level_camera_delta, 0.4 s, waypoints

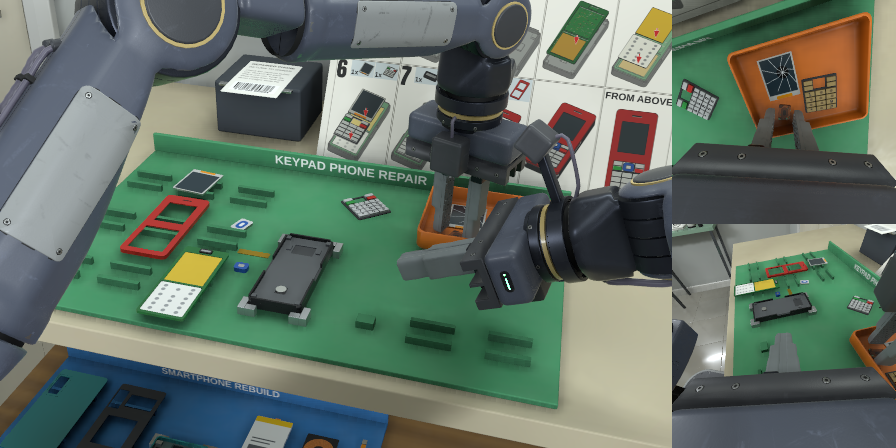R 79 408 596, -80 45 39, 43 0 90, 0. L 136 438 719, 0 100 0, 82 0 -57, 23. Camera 468, 1 52 85, 100 -2 0

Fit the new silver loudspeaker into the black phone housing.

R500500500500500500501 L500480500
